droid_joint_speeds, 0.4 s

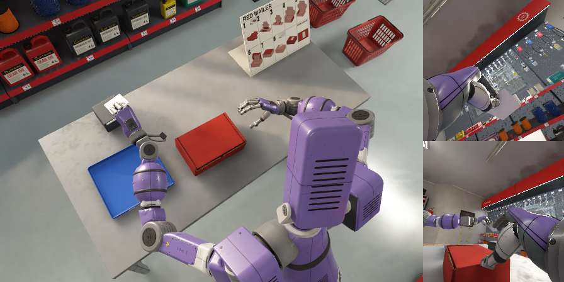R joints 79 66 -92 81 23 61 73, 481 -208 145, 10 90 -43, 52 31 79, 78, tips 15 0 124, 21 93 125, 4 93 125, -12 94 122. L joints 70 31 -48 75 136 32 -88, 758 210 234, 89 5 -45, -45 -2 -89, 0, tips 15 -39 124, 22 -51 126, 4 -50 125, -13 -47 122. Torso joints 481. Base. Camera 89 331 1235, 32 -29 -90, -58 -81 6

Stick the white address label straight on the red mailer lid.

[0.00, 0.00, 0.00, 0.00, 0.00, 0.00, 0.00, 0.18, 0.000, 0.000, 0.000, 0.000, 0.000, 0.000, 0.000, 0.000, 0.000, 0.000, 0.000, 0.000, -0.19, 0.14, -0.06, 0.57, 0.14, 0.34, -0.22, 1.00, 0.000, 0.000, 0.000, 0.000, 0.000, 0.000, 0.000, 0.000, 0.000, 0.000, 0.000, 0.000, 0.000, 0.000, 0.000, 0.000]
